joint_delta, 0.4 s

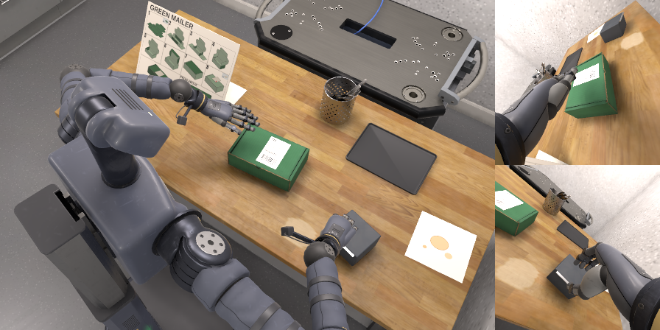R joints 57 88 -86 132 18 -33 68, 448 -302 916, 25 7 -97, 93 25 26, 40, tips 15 19 124, 21 74 126, 4 74 125, -13 75 122, -28 76 110. L joints 33 65 -55 114 71 -32 -11, 485 198 869, 16 -18 -97, -63 74 -24, 28, tips 55 -104 74, 26 -141 101, 4 -153 102, -18 -145 97, -40 -123 86. Torso joints 708. Base. Camera -83 -536 2063, 37 41 -83, 75 -66 0

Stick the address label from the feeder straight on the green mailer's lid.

R500500500500499499501499t500500500i500500500m500500500r500499500l500500500 L325641641636147507997499t500500500i500497496m500501501r500500500l500500500 B500500500
